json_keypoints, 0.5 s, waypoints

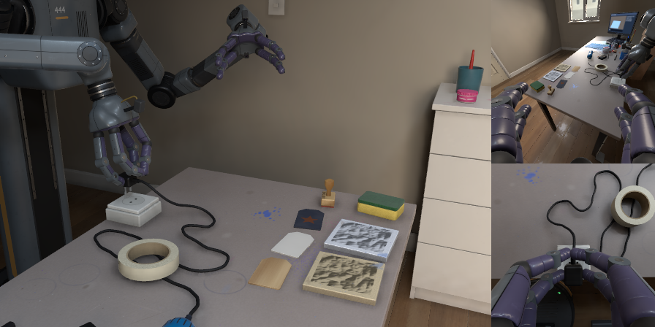R 517 -289 845, 34 0 -94, 1 -100 1, 0, tips 22 -11 171, 22 4 168, -22 23 175, -22 -24 175. L 608 156 1029, 45 -80 -39, -88 -46 -8, 151, tips 22 88 176, 22 -88 176, -22 -88 176, -22 88 176. Camera 1164 -1153 1252, -37 86 -34, 92 40 1
{"right": {"points": [476.4, -288.8, 958.0, 517.3, -279.0, 845.1, 517.5, -299.0, 845.3], "thumb": [22.1, -10.7, 170.6], "index": [22.1, 4.0, 168.2], "middle": [-22.1, 23.3, 174.9], "ring": [-22.1, -23.5, 174.9]}, "left": {"points": [553.7, 252.3, 1076.2, 532.4, 116.8, 1022.1, 683.9, 195.6, 1036.5], "thumb": [22.1, 87.6, 175.9], "index": [22.1, -87.7, 175.8], "middle": [-22.1, -87.7, 175.8], "ring": [-22.1, 87.7, 175.8]}}

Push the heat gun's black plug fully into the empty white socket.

{"right": {"points": [489.1, -290.0, 945.5, 530.5, -279.5, 832.9, 530.7, -299.5, 832.9], "thumb": [22.1, -5.5, 168.3], "index": [22.1, -2.9, 165.0], "middle": [-22.1, -5.7, 162.9], "ring": [-22.1, 6.4, 162.0]}, "left": {"points": [553.9, 252.4, 1076.1, 532.6, 117.0, 1022.0, 684.0, 195.7, 1036.5]}}
